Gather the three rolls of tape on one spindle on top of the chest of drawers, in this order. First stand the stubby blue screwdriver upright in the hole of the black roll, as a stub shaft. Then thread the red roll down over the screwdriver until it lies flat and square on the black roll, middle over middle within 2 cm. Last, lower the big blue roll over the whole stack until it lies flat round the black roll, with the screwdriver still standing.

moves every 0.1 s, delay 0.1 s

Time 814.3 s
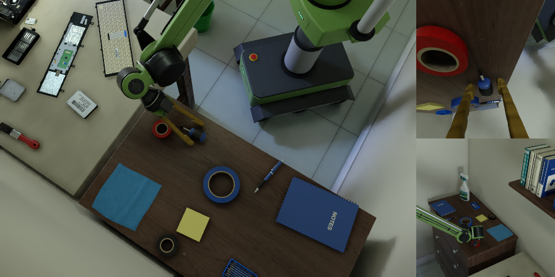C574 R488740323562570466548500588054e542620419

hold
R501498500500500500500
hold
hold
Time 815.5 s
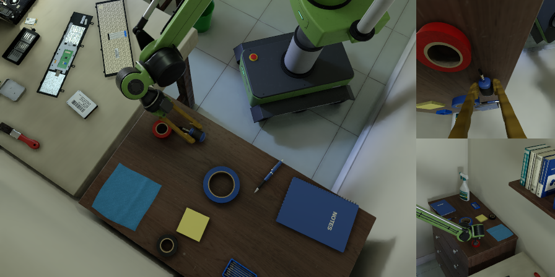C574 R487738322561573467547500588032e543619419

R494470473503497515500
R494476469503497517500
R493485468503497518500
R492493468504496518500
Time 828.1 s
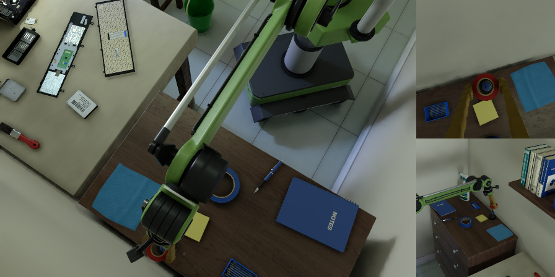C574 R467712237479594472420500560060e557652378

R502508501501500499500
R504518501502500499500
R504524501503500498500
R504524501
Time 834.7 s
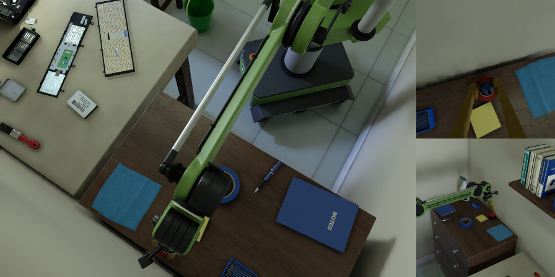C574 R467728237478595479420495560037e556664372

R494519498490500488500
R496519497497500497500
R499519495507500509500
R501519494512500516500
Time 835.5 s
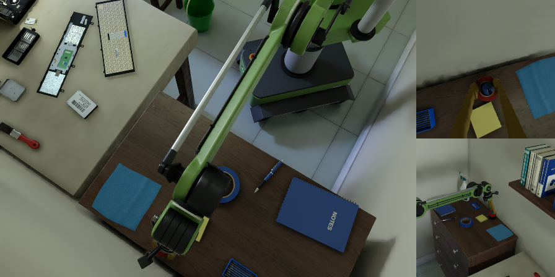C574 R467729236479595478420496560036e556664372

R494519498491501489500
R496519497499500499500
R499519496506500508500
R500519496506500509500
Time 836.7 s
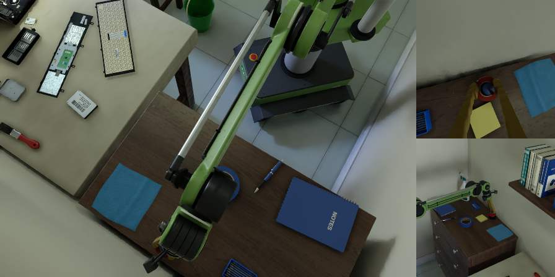C574 R468728236471594484421486559036e557666370

R494520499491500489500
R493519499490501487500
R493519500489501486500
R494519500490501487500
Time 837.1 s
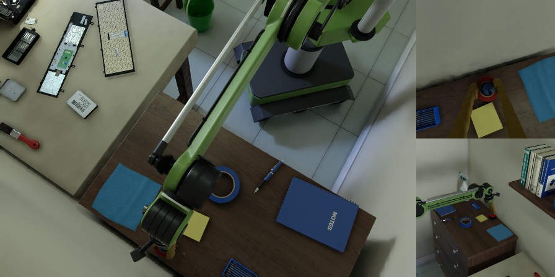C574 R466729237487595471420507560037e553662374

R497519498498500497500
R499519497507500508500
R501519496511500514500
R502519495512500516500
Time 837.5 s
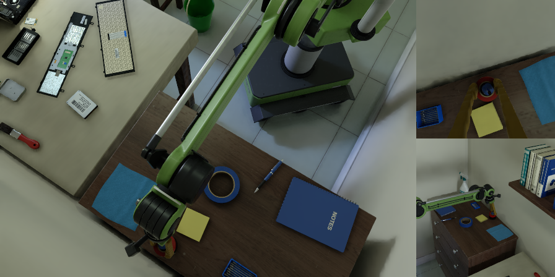C574 R466729237488595471420508560039e552661376

R503520495513500517500
R502520496513500516500
R500521496505500506500
R497522497496500496500
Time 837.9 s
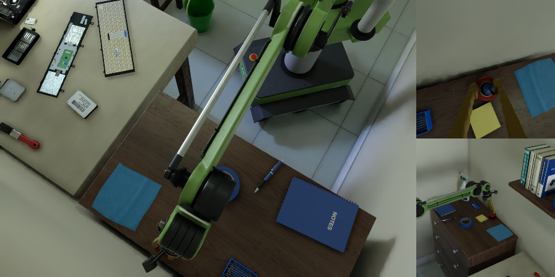C574 R468728236471594484421486559036e557666371

R493521500491500490500
R493520499491501488500
R493520499490501486500
R493520500490500487500
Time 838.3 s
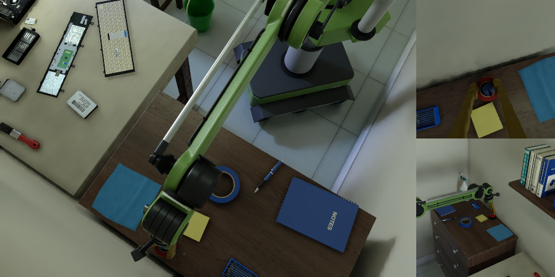C574 R467729237487595472420507560037e553662375

R496520498498500497500
R499520497507501508500
R501519496511500514500
R502519495512500516500
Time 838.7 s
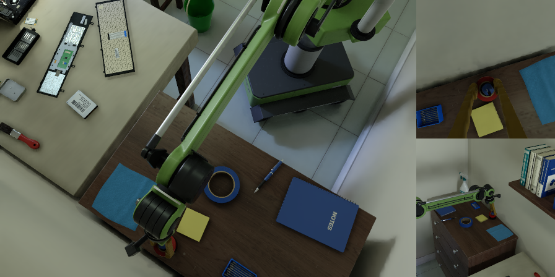C574 R466729237488595471420508560039e552660376

R502520495514500518500
R502521495513500517500
R499522496505500506500
R496522497496501495500
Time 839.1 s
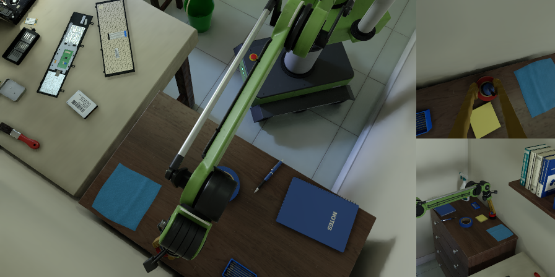C574 R468729236471594484421486559036e557666371

R492522499491501489500
R492520499490500488500
R492520499490500486500
R493520499490501487500
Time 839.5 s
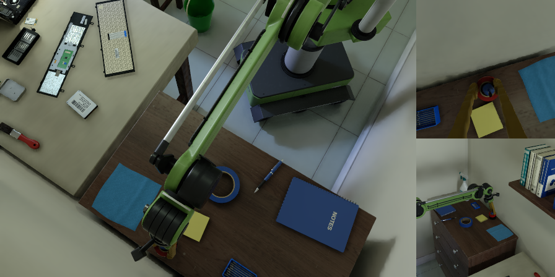C574 R467729237487595471420507560037e553663374

R495520499496501495500
R497520498504500505500
R500519496509500511500
R501519496509500512500
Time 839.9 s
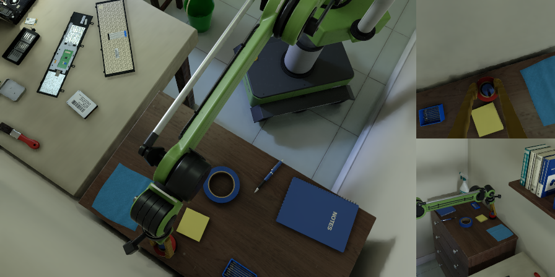C574 R466729237491595469420512559039e551660377

R499519496507500509500
hold
R497519497
hold
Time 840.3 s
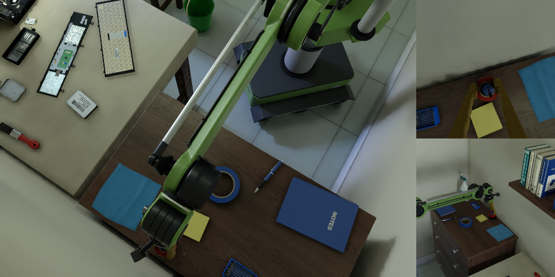C574 R467729236484595474420503560039e553662374

R496519497502501504500
R496518495503501509500
R496517493504500513500
R496517493506500515500
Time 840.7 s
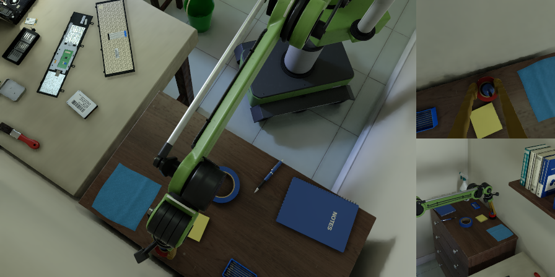C574 R467729236479595475420498560039e555661374

R496518493507500512500
R495520494502501504500
R493520496496501495500
R491519498492501491500
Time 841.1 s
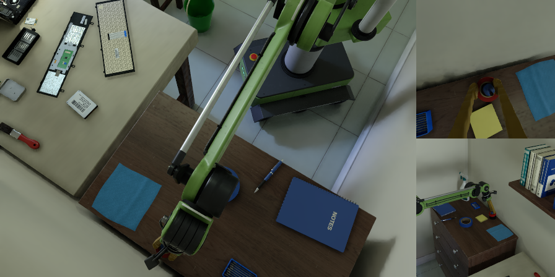C574 R468729235472593478420491559037e557661372

R491518497491501489500
R491519498491500488500
R492519498492500489500
R494519498498500497500
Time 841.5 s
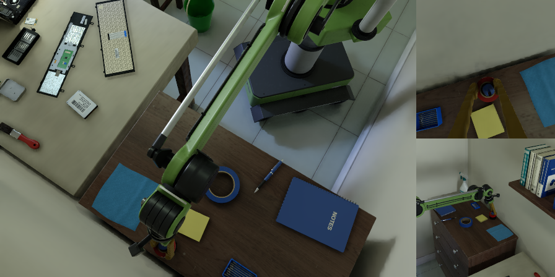C574 R466729236488593466420512559037e552660376

R496519497505501507500
R499519495509501513500
R500519494511500515500
R500519494512500516500
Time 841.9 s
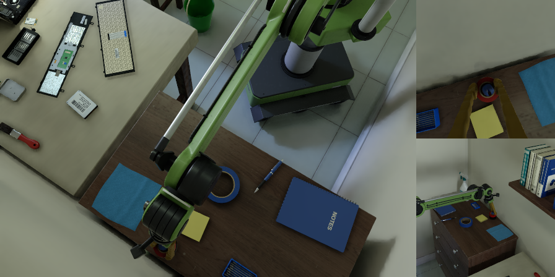C574 R466729236481594471420502560039e553659376

R499520495511500515500
R498521495505501508500
R496521496499501499500
R493520498495500494500
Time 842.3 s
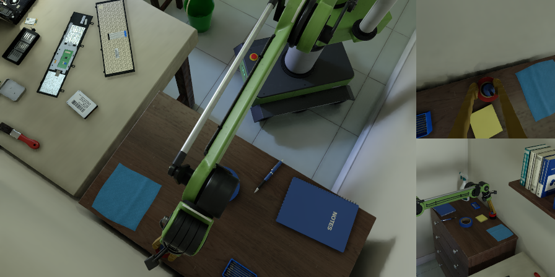C574 R468729235471593478421489560037e557663372

R492519498495500493500
R493518497497501496500
hold
hold
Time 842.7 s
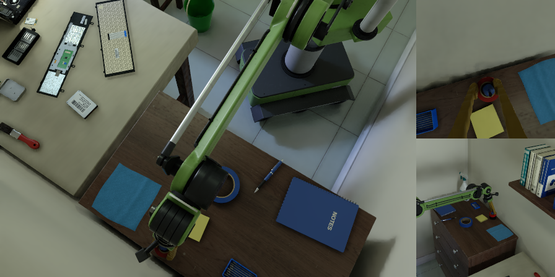C574 R467729235479594472420500560037e554663374

R497511498
R500503499500500501500
R502496501
R505490503
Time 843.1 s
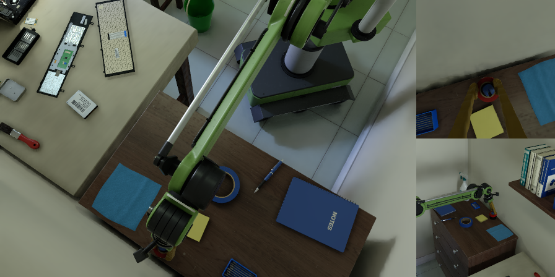C574 R466729235480594472420501560037e554660375

R510489503
hold
hold
hold
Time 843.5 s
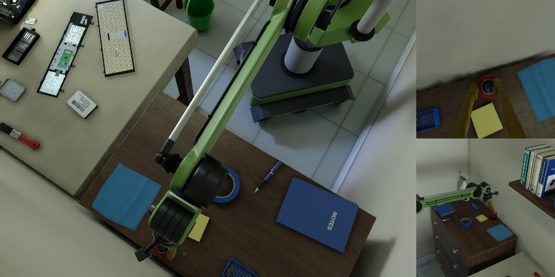C574 R467727236479594472420500560037e556654377

R496498498498500500503
R491499495496500500496
R489500495496500501500
R492503495497499501500
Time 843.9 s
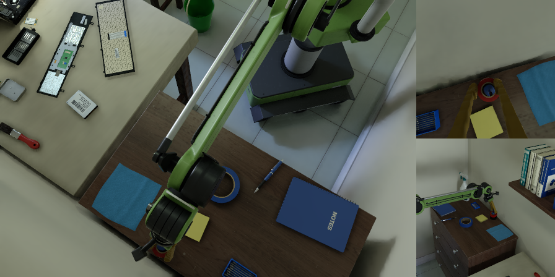C574 R465726235479593469420502560039e556654377

R496507497
R498511498499500500500
R500512499
R499516498
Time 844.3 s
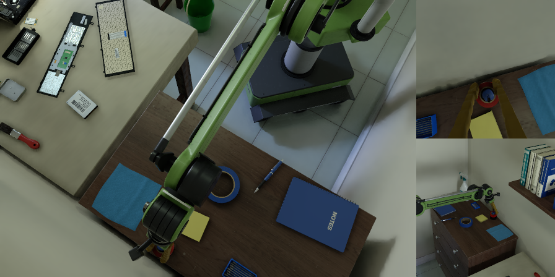C574 R463728234479592466420503560034e554657376

R499517498
hold
hold
R498517498
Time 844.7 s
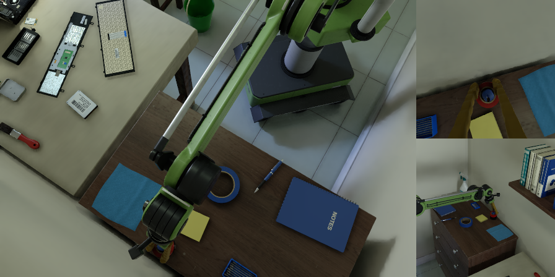C574 R463729233479591465420504560034e554656377

R498517497
R498517496
R497517496
hold
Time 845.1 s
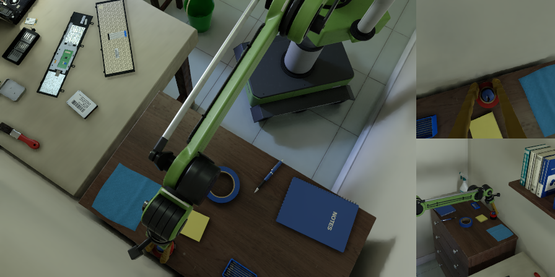C574 R463729233479592465420504560034e554658376

hold
R498517496
hold
hold
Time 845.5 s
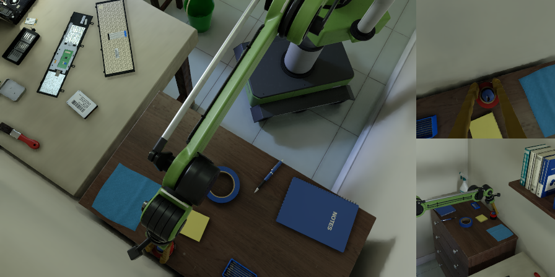C574 R463729233480592465420505560034e553658376

R498517495
R497517494
R497517494
hold
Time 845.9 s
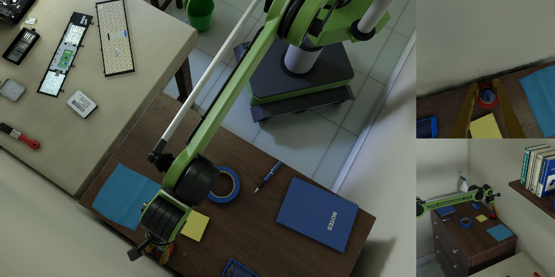C574 R462729233480592466420504560034e553660376

hold
R498512496
R499508498
R500506502
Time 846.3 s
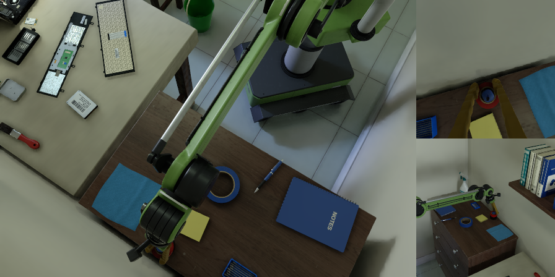C574 R462729233480592466420504560034e553660375

R501504505
R501504509
R501504511
R501502511
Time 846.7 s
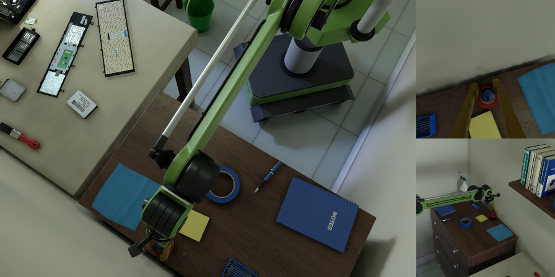C574 R463729235479592466420504560034e554654378

R502499509
R502494505
R502490502
R501492500
